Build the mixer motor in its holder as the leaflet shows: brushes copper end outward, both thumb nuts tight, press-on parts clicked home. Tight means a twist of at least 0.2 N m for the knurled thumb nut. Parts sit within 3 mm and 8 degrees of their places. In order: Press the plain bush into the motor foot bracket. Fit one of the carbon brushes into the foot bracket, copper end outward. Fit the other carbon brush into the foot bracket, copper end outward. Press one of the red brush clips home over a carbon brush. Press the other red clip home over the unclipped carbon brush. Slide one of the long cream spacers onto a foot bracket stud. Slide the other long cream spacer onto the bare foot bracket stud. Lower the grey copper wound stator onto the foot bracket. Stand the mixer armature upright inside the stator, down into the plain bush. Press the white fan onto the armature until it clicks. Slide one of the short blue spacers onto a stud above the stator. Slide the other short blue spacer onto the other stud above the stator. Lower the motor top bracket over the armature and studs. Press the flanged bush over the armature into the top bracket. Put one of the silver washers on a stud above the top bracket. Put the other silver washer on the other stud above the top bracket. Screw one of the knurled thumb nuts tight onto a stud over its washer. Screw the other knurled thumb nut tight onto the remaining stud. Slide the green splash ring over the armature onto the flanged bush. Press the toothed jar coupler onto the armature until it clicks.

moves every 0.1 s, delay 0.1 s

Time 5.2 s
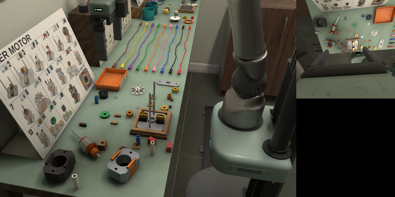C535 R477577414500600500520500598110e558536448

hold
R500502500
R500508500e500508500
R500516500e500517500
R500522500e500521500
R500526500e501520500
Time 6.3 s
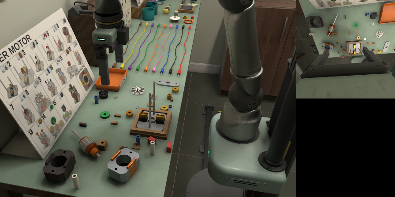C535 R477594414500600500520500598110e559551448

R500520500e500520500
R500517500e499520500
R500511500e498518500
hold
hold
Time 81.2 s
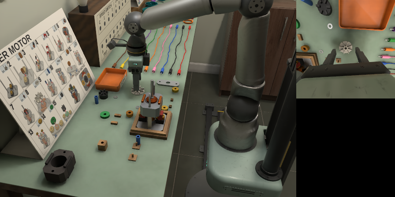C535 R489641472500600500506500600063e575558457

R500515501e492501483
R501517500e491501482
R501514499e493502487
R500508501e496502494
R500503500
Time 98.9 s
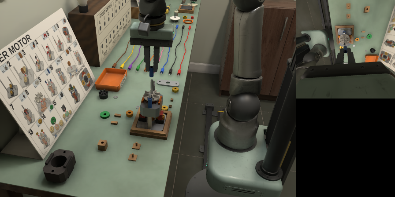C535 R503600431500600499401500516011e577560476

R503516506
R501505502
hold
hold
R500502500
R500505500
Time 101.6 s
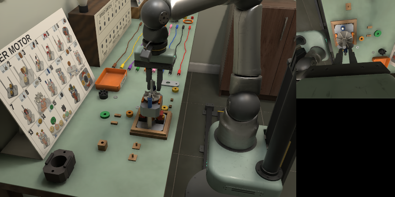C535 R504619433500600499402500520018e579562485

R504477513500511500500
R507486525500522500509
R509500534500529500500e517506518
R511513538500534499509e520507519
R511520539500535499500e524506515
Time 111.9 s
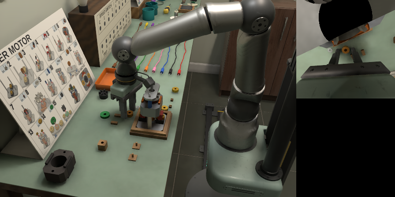C535 R483646436500600500448500414038e570562435

hold
hold
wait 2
R500488500500500500490
R501473500500501500500e507497509
R502458500500503500500e510496513
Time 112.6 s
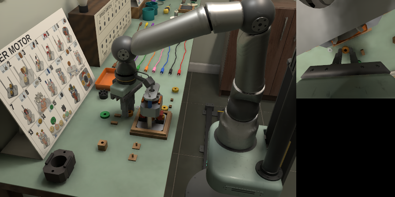C535 R483644436500600500448500414023e570561436

R503449498500506500500e510495518
R507446496500512500500e510495520
R511448494500518499500
R514452492500525499500
R517459491500531499500
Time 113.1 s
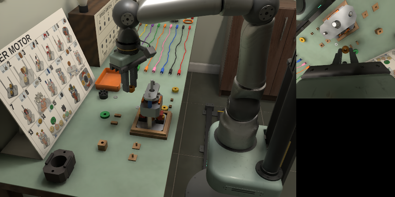C535 R486617434500600500433500425023e576559447

R521468489500536499500e502499544
R522476489500539500500e502501536
R523484488500541500500e505502526
R523492487500540499500e505501519
R518501490500531499500
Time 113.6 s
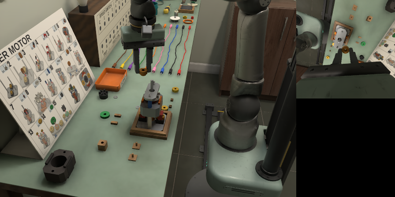C535 R497601429499600500401499486023e578559467

R511507494500520500500
R505506497500510500500
hold
hold
R500501500499500500500
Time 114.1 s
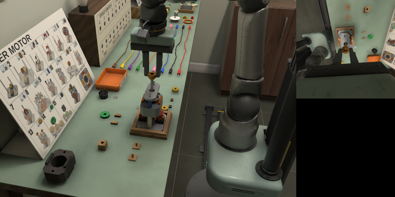C535 R503602426500600500402500520023e579559471

R500502500498501500500
R500504500
R500507500499500500500
R500515500
R500521500
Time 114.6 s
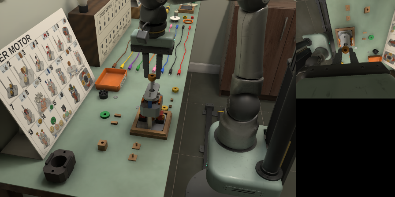C535 R503604426500600498402500520023e580559473

R500521500
R500517501
R500513500
R500509500
R500509500
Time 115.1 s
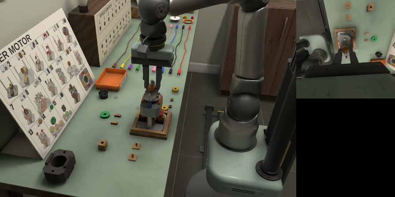C535 R503613426500600497402500520023e580559474

hold
hold
R500509500
R500510500
R500509500
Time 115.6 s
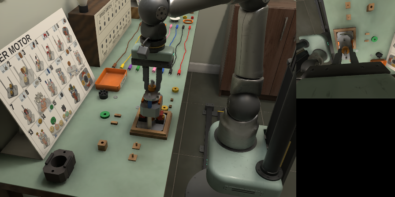C535 R503615426500600497402500520024e580559474

hold
hold
R500500499
R500492499
R500484500e498501502
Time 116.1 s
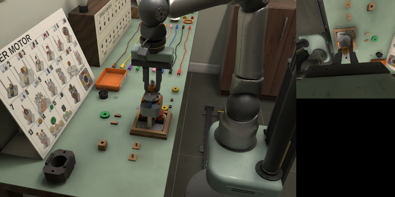C535 R503614426500600498402500520023e580559474

R501480500
R500480500
R500480500
R499484500
R500488499
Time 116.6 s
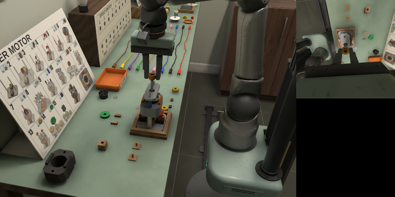C535 R503604426500600498402500520023e580559473

R500494499
hold
hold
R500504500502500500500
R500508501504500500500
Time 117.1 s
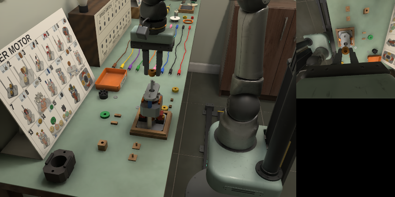C535 R503602426500600498402500520023e580559472

R500509500504500500500
R500508500
R500509500
R500511501
R499516500
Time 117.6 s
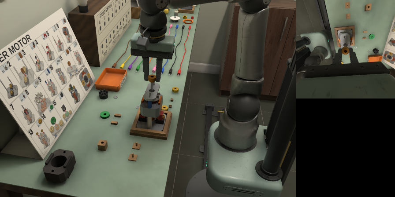C535 R503607426500600503402499520023e580559470

R500520500
R500516500
R500509500500499500515
R500504500500500500507
hold
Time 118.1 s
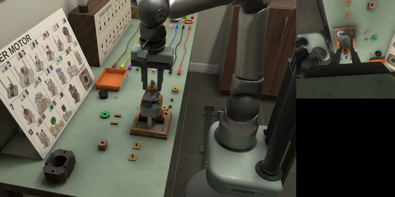C535 R503614426500600503402500520038e580559471

hold
hold
R499497497499500500500
R499495495497499500500e498500503
hold
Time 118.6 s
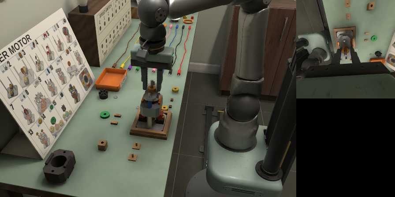C535 R502614425500600502402500520030e580559471

R500499500499500500500
hold
hold
R500501499
R500503499500500500486
hold
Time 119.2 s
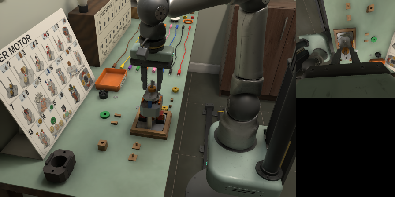C535 R502613424500600500402500520029e579559472

hold
hold
hold
R500503500500500500490
R500505500
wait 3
R500503501
R500501501500500500515
R500501500500500500507
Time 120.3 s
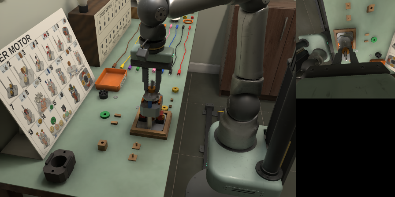C535 R502614424500600500402500520023e580559472

hold
hold
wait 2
R500487501
R499475503500499500500
R492473514500494500500
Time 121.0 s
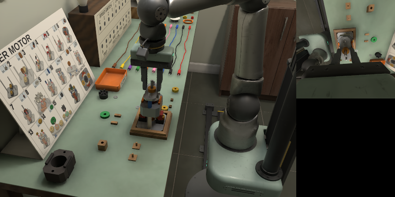C535 R502612425500600500402500520030e580559472

R486480527500488500500
R484505534500486500500e496501507
R483532534500486500500e496502511
R485547529500487500500e497502508
R488552523501489500500e496501503
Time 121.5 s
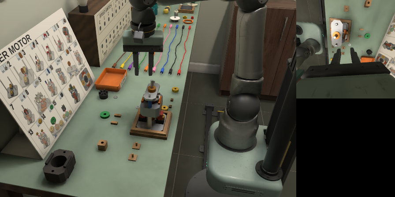C535 R495611438500600499400500499030e578559473

R491555517501492501500
R494554512500495501500
R497544507500497500500
R498531502
R499515500e497500496
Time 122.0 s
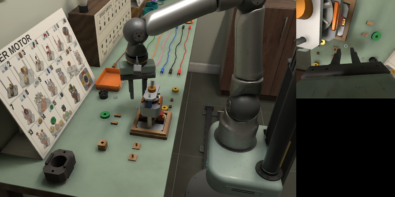C535 R491639447501600500401501485030e576559469

R499504500500500501500e499500503
hold
R500500500
hold
R500501500
